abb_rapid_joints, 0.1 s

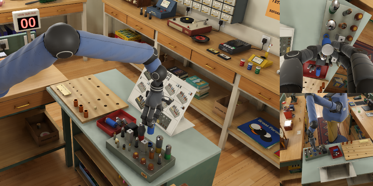R joints 22 133 -62 88 -60 41 -81, 203 -1006 199, -3 2 -100, -85 52 4, 23, tips 0 -23 176, 15 22 178, -15 23 178. Torso joints 605. Base. Camera -1026 -981 1127, 85 3 -53, 8 -99 6
MoveAbsJ [21.7,133.1,-62.2,88.4,-59.6,41.2,-80.9], vmax, fine, tool0;
g_MoveTo 22.6;
Set_thumb [0.0,-22.7,175.8];
Set_index [15.2,22.0,177.9];
Set_middle [-15.2,22.7,177.5];
Set_torso [605.2];
Set_base [0.0,0.0,0.0];

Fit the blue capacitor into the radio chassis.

MoveAbsJ [22.7,131.8,-63.7,89.3,-58.3,38.9,-79.8], vmax, fine, tool0;
g_MoveTo 8.0;
Set_thumb [0.0,-2.2,167.8];
Set_index [15.2,5.3,171.7];
Set_middle [-15.2,5.7,171.6];
